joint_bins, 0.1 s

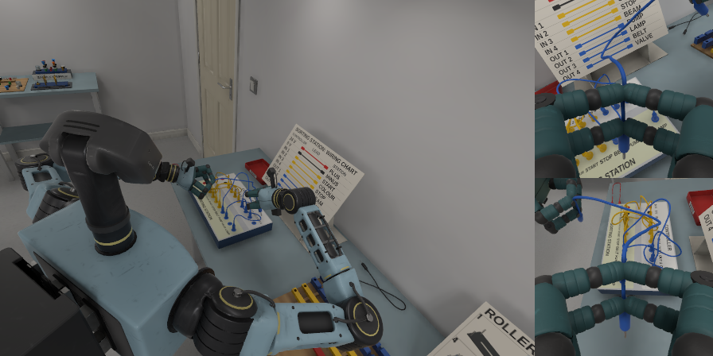R joints 59 50 -51 116 88 -54 85, 496 -34 278, 32 78 -54, 89 -44 -9, 0, tips 19 -5 109, 19 5 109, -19 6 109, -19 -6 108. L joints 50 79 -57 132 72 -22 82, 491 131 254, 63 -69 -36, -78 -56 -27, 0, tips 19 5 109, 19 -6 109, -19 -6 108, -19 6 108. Torso joints 689. Base. Camera -127 -382 862, 73 37 -58, 50 -86 9

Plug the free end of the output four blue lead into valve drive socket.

107 119 135 114 144 144 85 0 128 128 128 128 128 128 128 128 128 128 128 128 106 127 138 126 83 138 162 0 128 127 127 128 129 126 128 129 126 128 127 126 128 128 128 128
